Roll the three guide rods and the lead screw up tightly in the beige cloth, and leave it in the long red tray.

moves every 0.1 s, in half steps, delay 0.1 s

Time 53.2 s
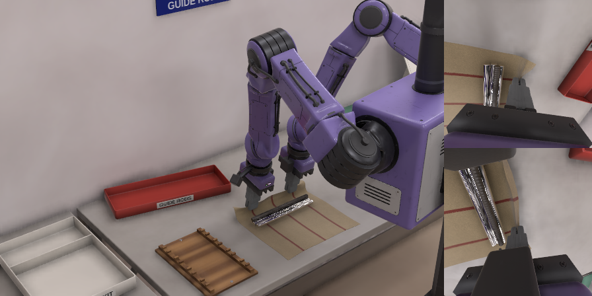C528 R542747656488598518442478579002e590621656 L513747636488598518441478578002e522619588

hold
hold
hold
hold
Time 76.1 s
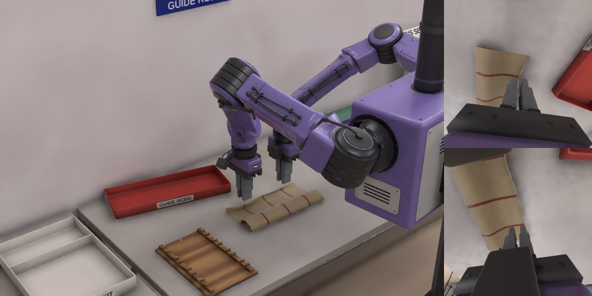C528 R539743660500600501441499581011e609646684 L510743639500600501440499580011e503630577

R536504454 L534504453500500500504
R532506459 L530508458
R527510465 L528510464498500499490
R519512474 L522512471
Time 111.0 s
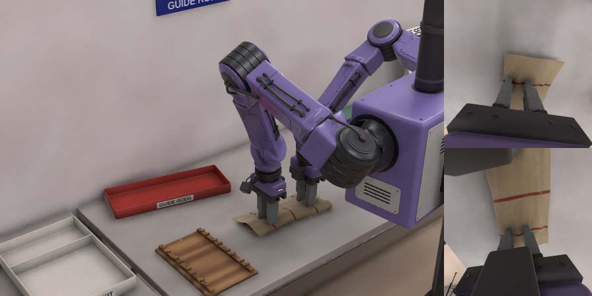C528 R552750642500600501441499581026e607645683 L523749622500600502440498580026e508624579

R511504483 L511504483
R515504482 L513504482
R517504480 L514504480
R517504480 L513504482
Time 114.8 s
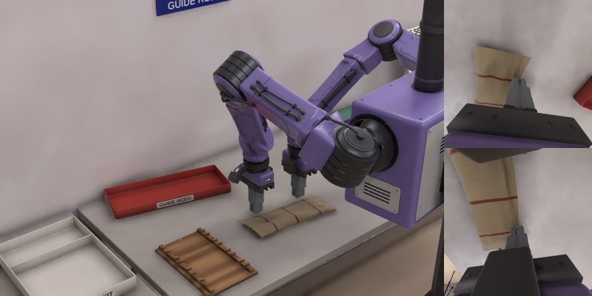C528 R547748650500600502441498580003e608645683 L516748632500600501440499580004e505629579

R499520502 L497518503e493518502
R499520502 L499518502e496518505
R499518502 L500518500
R502516501 L500514500
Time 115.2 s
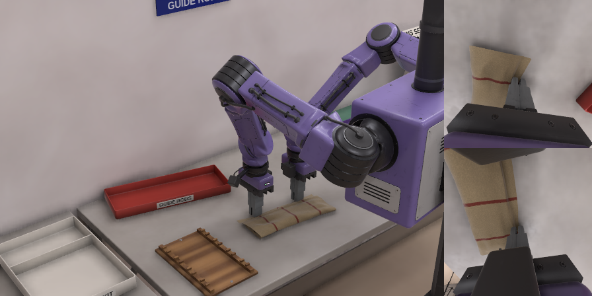C528 R546752650500600502441498580003e606648683 L515752633500600501440499580004e504633580

R502512501 L500510500
R500506503 L499506502
R496502505 L496502502
R492502509 L496502505
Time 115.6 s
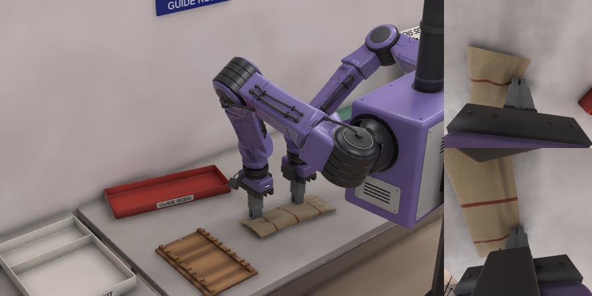C528 R546753651500600502441498580003e606649683 L515753633500600501440499580004e504634580

R488502514 L494502508
R487502518 L491502511
R487502518 L490502512
R486502520 L490502512
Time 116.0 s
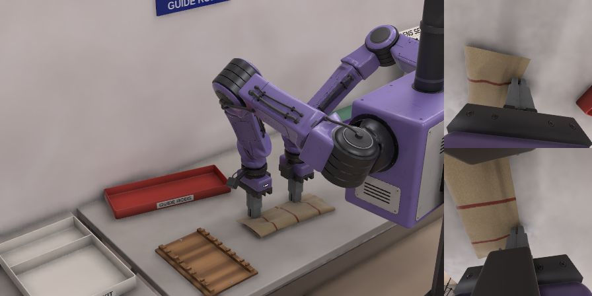C528 R544753653500600502440498580003e606649683 L514753634500600501440499580004e504634580

R486502520e503510503 L490502512
R487502518 L490502512
R489502517 L493502512
R491502514 L494502510
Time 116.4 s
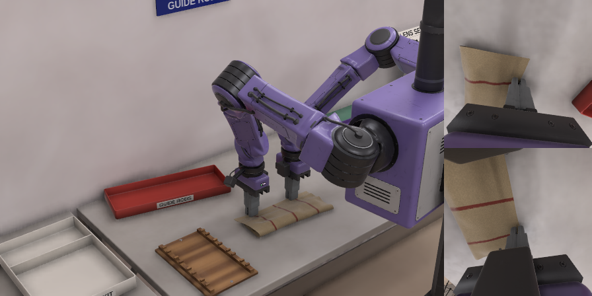C528 R542753656500600502440499580003e606650683 L513753636500600501440499580004e504636581

R493502512 L495502509
R496498507 L496500505
R497496503500500500506 L499498502500500500506
R501492498 L501494498
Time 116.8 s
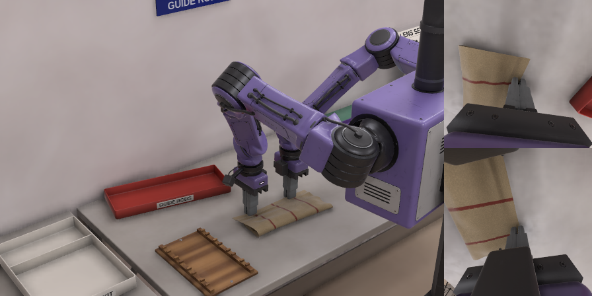C528 R542753657500600502441499580009e606650683 L512753637500600501440499580008e504636581

R504490495500500500510 L504490495500500500511
R508490491 L508490491
R509492489500500500505 L510492488500500500505
R509496489 L509496489
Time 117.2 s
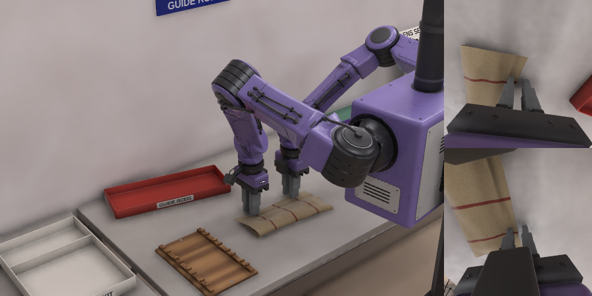C528 R543751656500600502441499580024e607649683 L513752636500600501440499580024e504634580

R506498492 L506498492
R504498495
hold
L501500498
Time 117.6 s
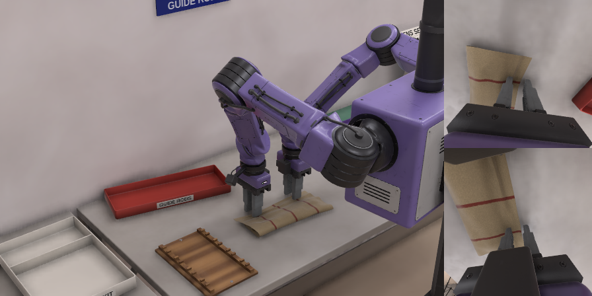C528 R543751655500600502441499580024e607648683 L514751635500600501440499580024e504633580

hold
hold
R501502496500500500497 L504502495500500500497
R504504493 L506504492
R506508492 L506508490
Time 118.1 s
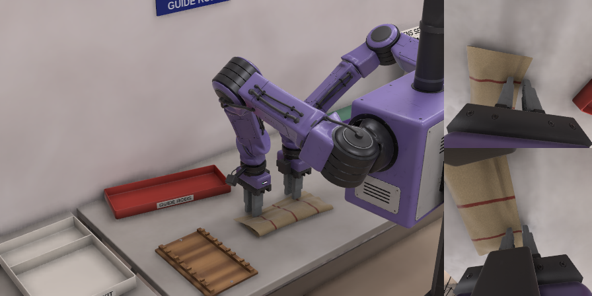C528 R543751655500600502441499580021e607648683 L514751634500600501440499580021e504633580

R505510494 L506510492
R504510495 L504510495
R501508498 L503508497
hold
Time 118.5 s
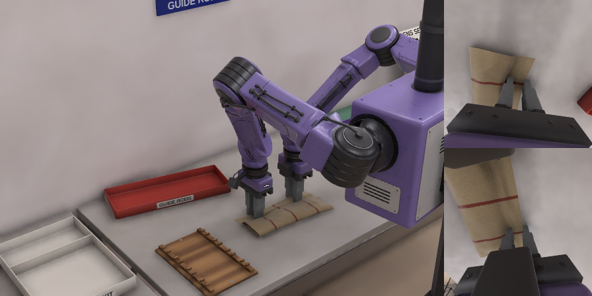C528 R544753654500600502440499580021e606649683 L515753633500600501440499580021e505633581

R500504500500500500496 L501504498500500500496
R501502498 L503504497
R503502497500500500496 L503504497500500500496
R504502495 L504504495
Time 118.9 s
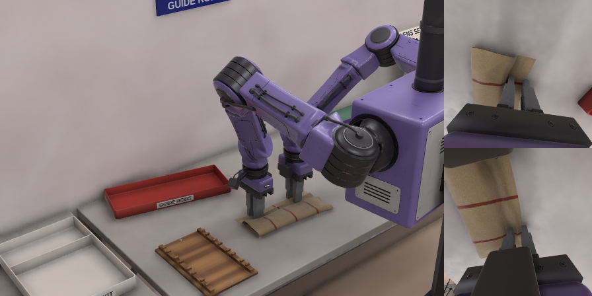C528 R544753653500600502440499580013e606649683 L515753633500600501440499580014e505633581

R503500497500500500497 L502504494500500500497
R504500495e503506503 L502504494
R503502497500500500497 L502504494500500500497
R504500495 L504504495
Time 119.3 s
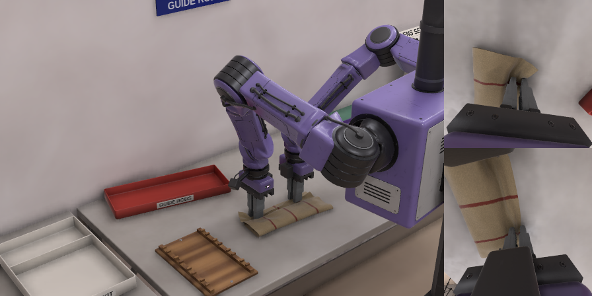C528 R545753653500600502440498580005e607649683 L516753632500600501440499580006e505633581

R503500497500500500497 L504504495500500500497
R502500494 L505504494
L504504493
R502500494
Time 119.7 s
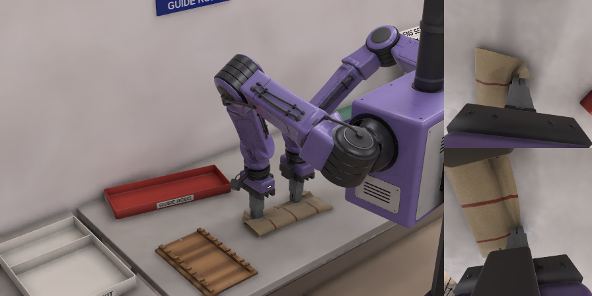C528 R545753652500600502441498580002e607649683 L516753632500600502440498580002e505632581

L502504494
R503502497
R501500498
R501492498 L500498497e494502492
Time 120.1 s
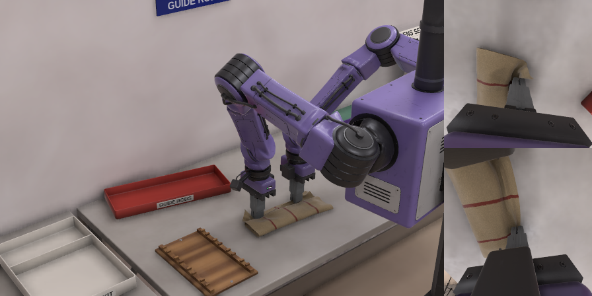C528 R546753652500600502440498580002e607649683 L517753631500600502439498580002e506632581

R501484498 L500490497
R502474494 L504478495
R506468490 L508468491
R511468483 L512464486
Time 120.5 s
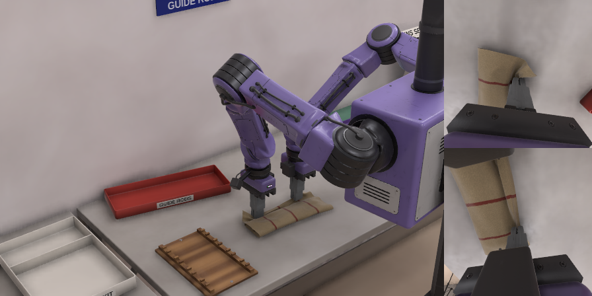C528 R546750651500600502441498580002e607648683 L517751631500600502440499580002e505631579

R515470482 L514466480
R517476480 L514474480
R514482483 L513482482
L509490489
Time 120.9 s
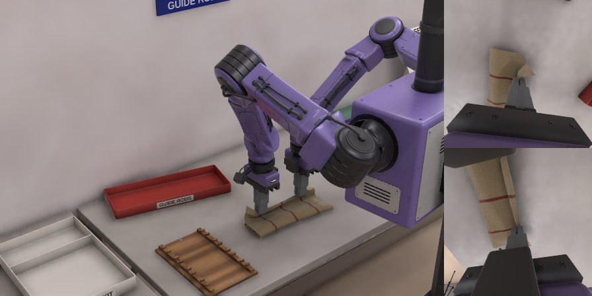C528 R548745648499600502440498580002e608643683 L519746627500600502439498580002e506625577

R505496494 L505496494
R501500498
hold
hold
hold
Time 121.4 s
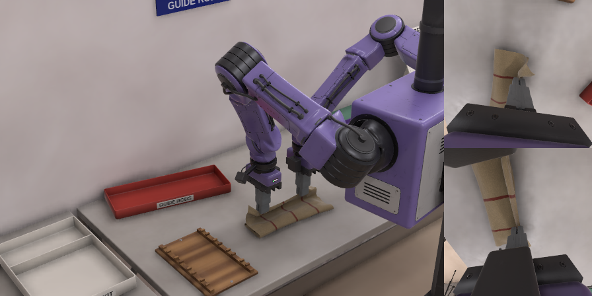C528 R549745647500600502440498580002e609642683 L520745626500600501440499580002e506624576

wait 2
R503496497 L501494498500502500500
R505490494 L502490494
R507484488500502500500 L506484490
R511480483e504492501 L510480485
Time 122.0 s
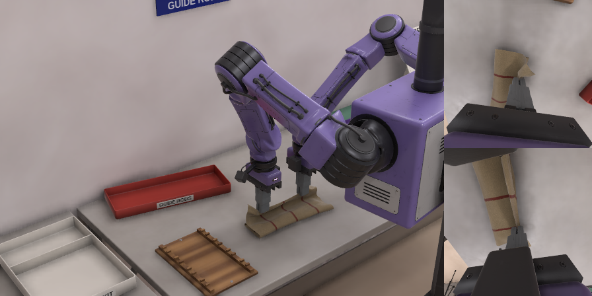C528 R550744646500600502440498580002e609641683 L520744626500600502440499580002e506623576

R514478478 L514478480500502500500
R516476474500502500500 L515476476
R519476469 L519478471
R521476466500502500500 L521478468500502500500
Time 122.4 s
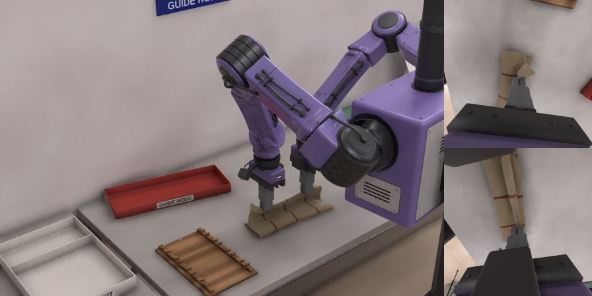C528 R552739642499600502442498581002e610638683 L523739622500600502441498581002e507618573

R525480461500502500500 L524482465e504478480
R528486458498504499500 L525486461498504499500e505478481
R530492455 L526492459e507480485
R530496455498504499500 L527498455498504499500e514478493
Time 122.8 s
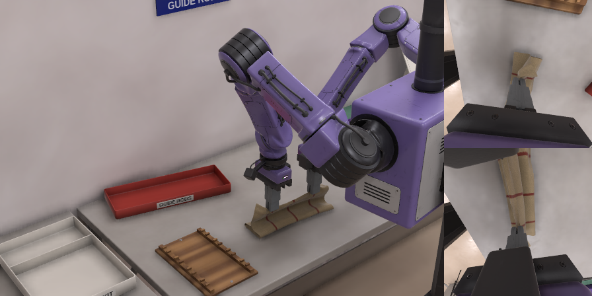C528 R557737635500600501443499582002e609635682 L527737616500600502442499582002e509614570

R531502453 L527502455e517480499
R533508452500502500500 L527508452500504500500e519482503
R533514452500502500500 L529512454e522484511
R530518455500504500500 L530520455500504500500
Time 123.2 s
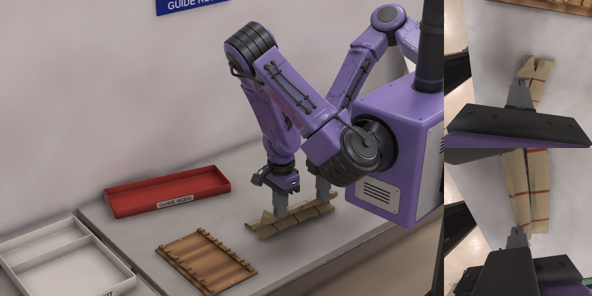C528 R562738627500600502444499583002e606633679 L532738608500600502444499583002e512610571

R528524458 L528524461
R528528461e473514485 L524528465
R524532465500502500500e472520484 L519530469500502500500
R520534470e473524485 L516534472500504500500
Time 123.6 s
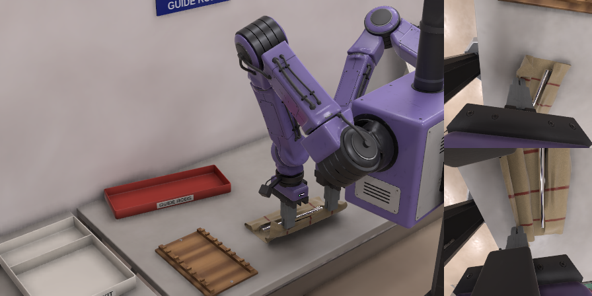C528 R566741621500600502446499584002e602634677 L536742602500600502445499583002e516609575

R516534474500504500500e475522487 L515534476
R512534479e479524490 L513534482
R510530485e482524490 L512530486
R506528490e487522494 L508528491500502500500e511522525
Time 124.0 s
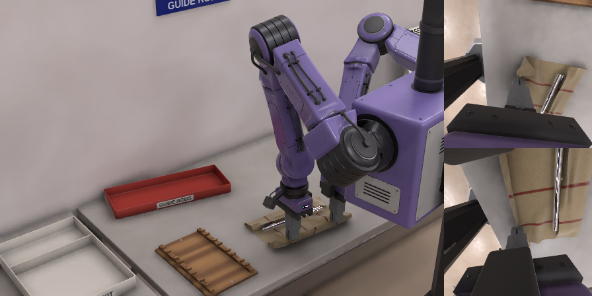C528 R569748616500600502447499585002e597639674 L538748598500600502446499584002e524612584

R505524491 L505522494e499520517
R502520494500502500500 L503518497e494518510
R503512497 Le493512505
R501506498
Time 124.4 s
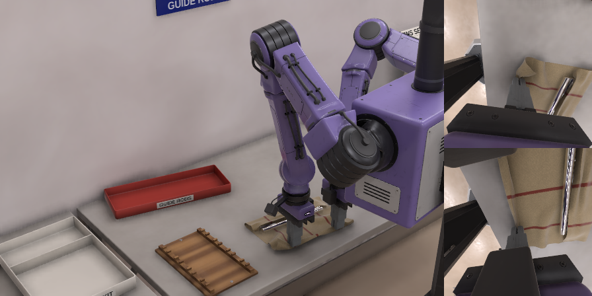C528 R570751615500600502448499585002e596642674 L539751597500600502447499585002e524614586

hold
hold
R501500498500502500500 L503502497500502500500
R504502495 L502504494500504500500
R505504494500502500500 L505504491
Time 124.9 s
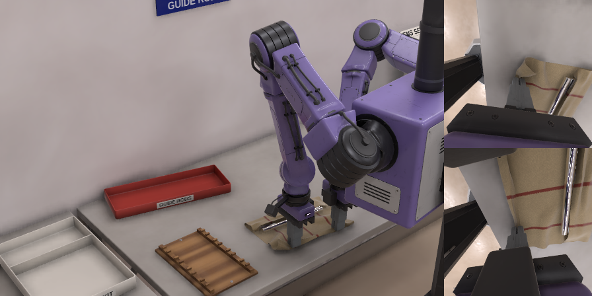C528 R570752615500600502448499586002e596642673 L539752597500600502447498585002e524615586

R504504493500502500515 L503502490500502500506
R504502493500500500506 L504502493
R504500493500500500497 L504500493500500500509
R504498493 L504500493
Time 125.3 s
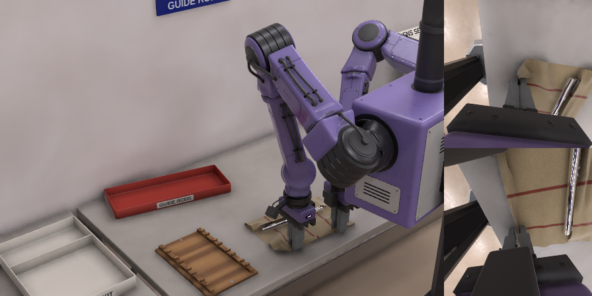C528 R571752614500600502449499586005e595643673 L540752596500600502448499586014e521617585

R504496493500500500506 L506498490500500500506
R504494493 L505494491
R504490493 L505488491
R503482497 L503480497
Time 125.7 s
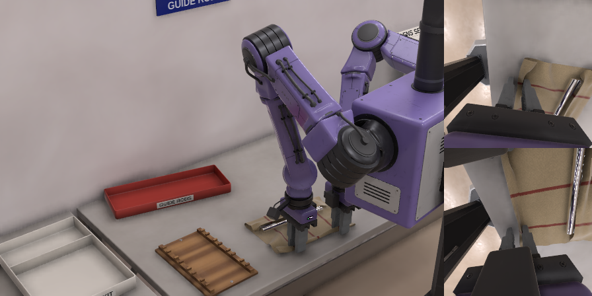C528 R571752612500600502449499586020e594642672 L541752594500600502448499586020e520617584

R499472502 L500474500
R495462509e518476510 L495464509e535458490
R490456518500500500504 L489458519500500500504e522458477
R481454531 L480456533e493466462
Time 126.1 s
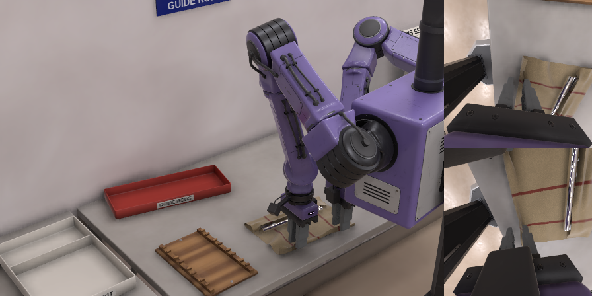C528 R571747613500600502449498586020e597638673 L540747595500600502448498586020e524610582

R474458543 L475458545e459484450
R465466557 L466466555e436504449
R460478563 L461476562
R459488567 L459488565
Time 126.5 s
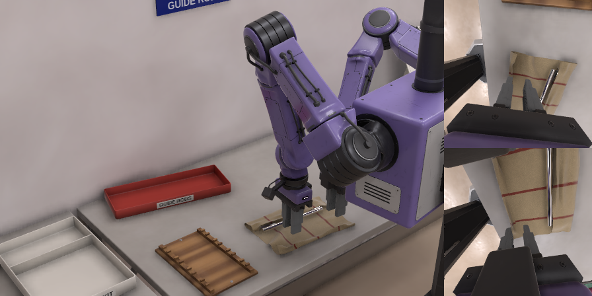C528 R568741619500600502449499586024e602634676 L537741601500600502448498586024e519608576

R463496566e529506522 L460496566
R464502561e523512519 L464502561
R469506552e517518517 L468506554
R474508543e511510509 L474508543
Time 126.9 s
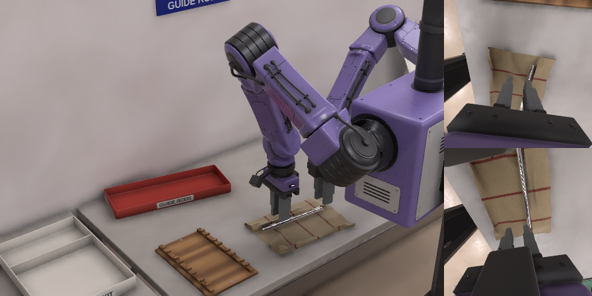C528 R561739630500600501449499586024e607635680 L530739612500600502448499586024e511613572

R480508533e508508506 L480508533
R489506519e505506504 L488506521
hold
hold
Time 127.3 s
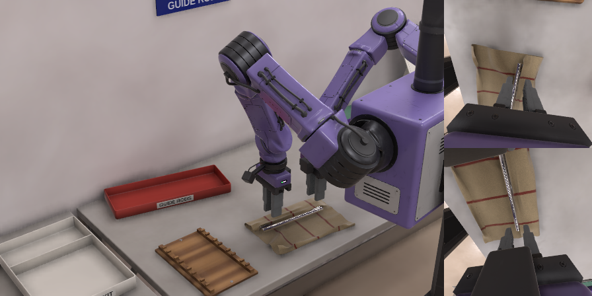C528 R557740636500600501449499586024e609637682 L526741618500600502448499586024e508617573

hold
hold
R497502503 L497500503
R495504506 L496504507
R493508512 L494508513
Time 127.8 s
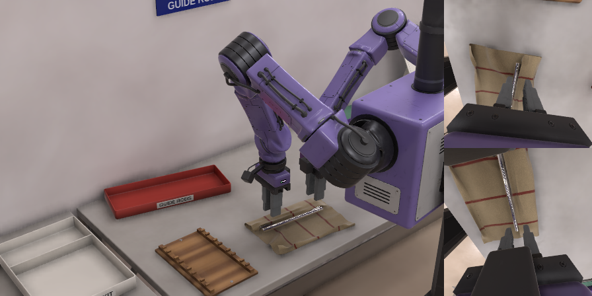C528 R557741637500600502449498586024e609637682 L526741619500600502448499586024e508618573

R491512514 L493512515
R491516516 L493516515
R491520514 L493522512
R494524510 L492526509
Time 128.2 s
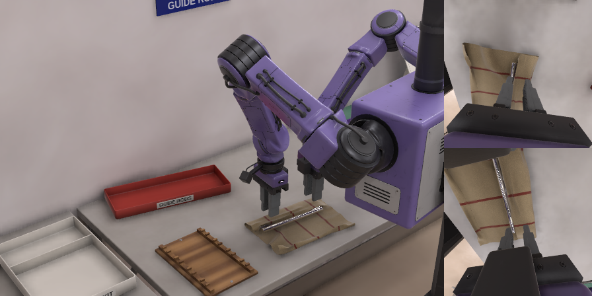C528 R555743639500600502449499586024e608639682 L524743622500600502448499586024e507620575

R494528508500500500503 L495528506500500500503
R496526505 L496528505
R497524503 L499526502500500500496
R500520503500500500496 L499520502
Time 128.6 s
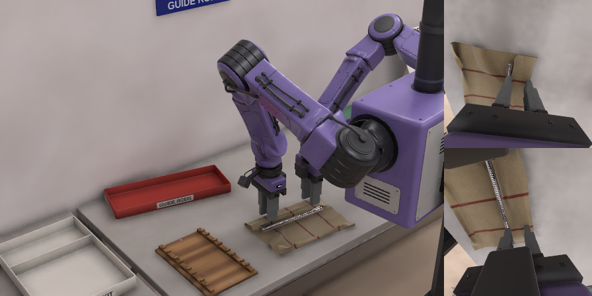C528 R554747640500600502449499586027e607641682 L524747623500600502448499586027e507623577

R500516503 L500514500
R499510502e500512503 L502508501
hold
hold
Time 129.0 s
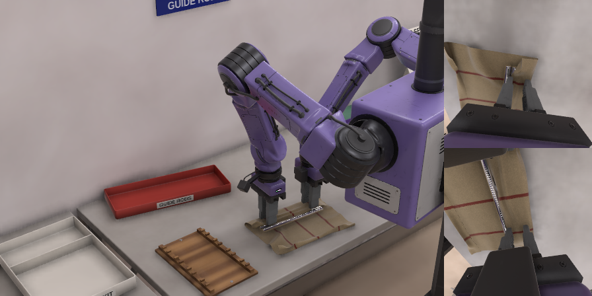C528 R554750641500600501449499586023e606643682 L523750623500600502448499586023e507625579

L500504500
hold
R500502500500500500496 L500504500500500500496
hold
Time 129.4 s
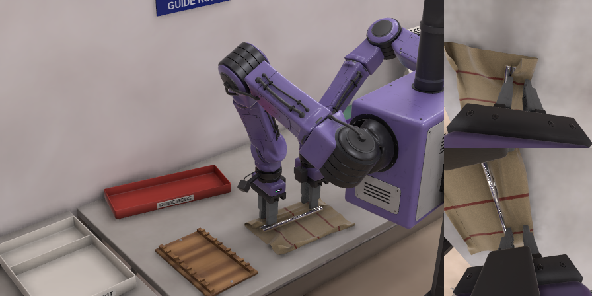C528 R554750641500600501449499586021e607644682 L523750623500600501448499586023e508625579

hold
hold
hold
hold
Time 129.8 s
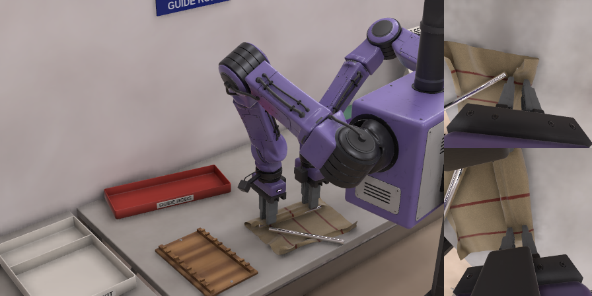C528 R554750641500600501449499586019e607644682 L524750623500600502448499586019e508625579

R499502502502500501496 L500504500500500500496
hold
hold
hold
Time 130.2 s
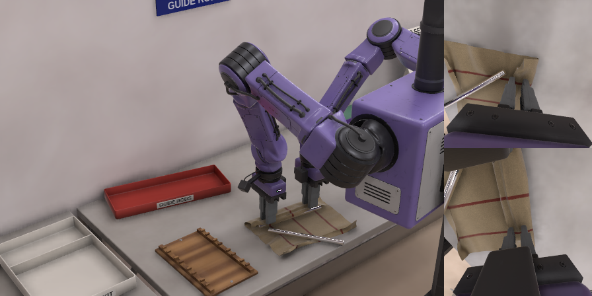C528 R554750641500600502449498586015e606644682 L524750623500600502448498586016e508625579

R500502500500500500497 L498504499498500499497
hold
hold
L500504500500500500500
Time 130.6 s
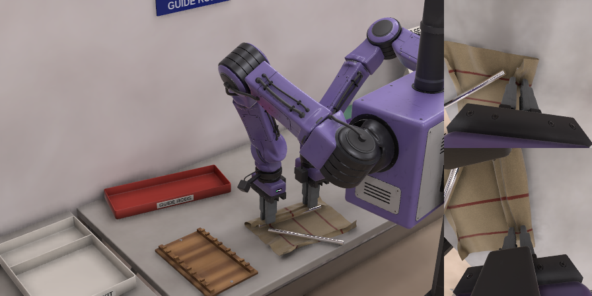C528 R554750641500600502449498586012e606644682 L523750623500600501448499586013e507625579

hold
R499502502500500500497 L500504500500500500497
L500504500500500500506
hold
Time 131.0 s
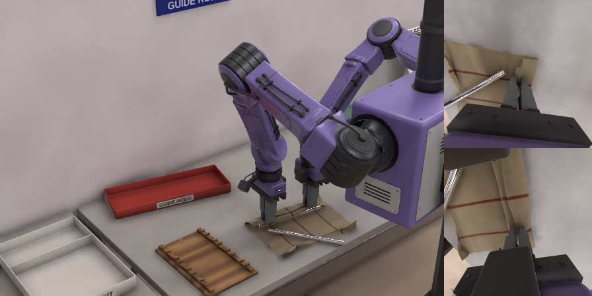C528 R554750641500600502449498586009e606644682 L524750623500600502448499586009e508625579

hold
hold
R499502502500500500497 L498504499500500500497
hold
R500502500500500500506 L498504499500500500506
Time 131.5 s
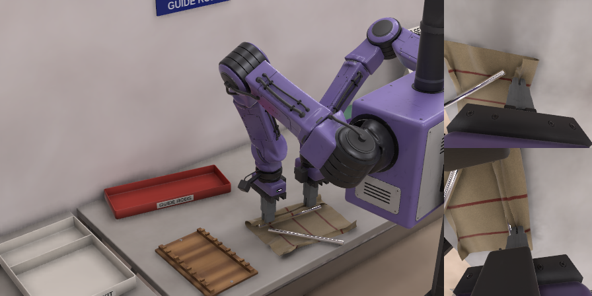C528 R554750641500600502449498586002e607644682 L524750623500600502448498586002e508625579

hold
hold
R499502502500500500497 L501504498498500499497
L500504500
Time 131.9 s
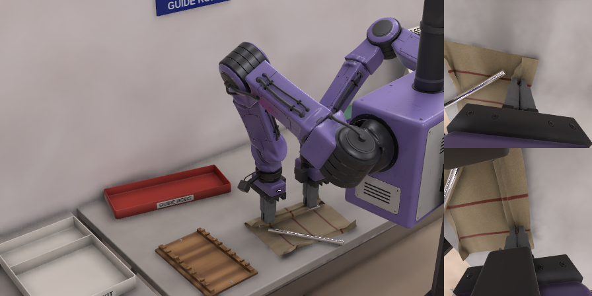C528 R554750641500600502449498586006e607644682 L523750623500600502448498586006e508625579

R499502502500500500506 L500504500500500500506
R499502502500500500504 L500504500500500500504
hold
hold
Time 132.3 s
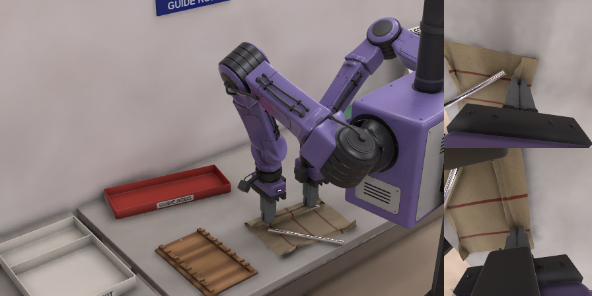C528 R554750641500600502449498586002e607644682 L524750623500600502448499586002e508625579

hold
R500502500500500500495 L500504500500500500495
hold
hold
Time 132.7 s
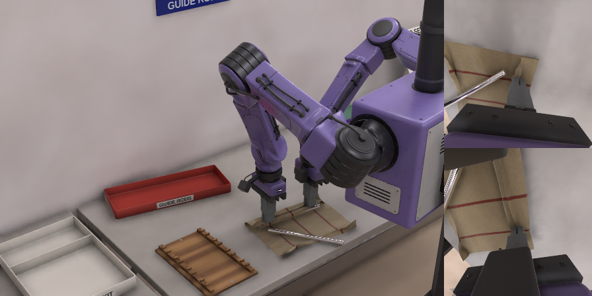C528 R554750641500600502449498586001e607644682 L524750623500600502448499586002e508625579

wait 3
R499498502 L500500500
R500494503 L499496502
R500488503 L499490502
R499484502 L497484503
R497480503 L497478503
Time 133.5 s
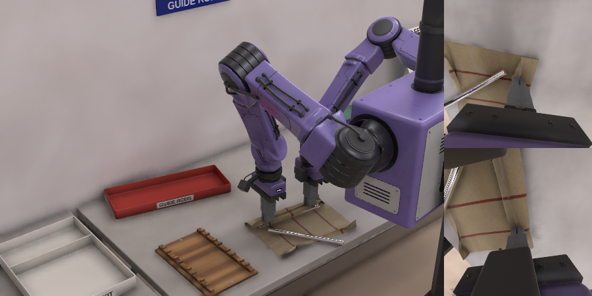C528 R554749641500600502449498586001e607643682 L523749623500600502448499586002e508625579

R496478505 L495478506
R495478506 L494480508
R495484506 L494486510
R496488507 L496490507
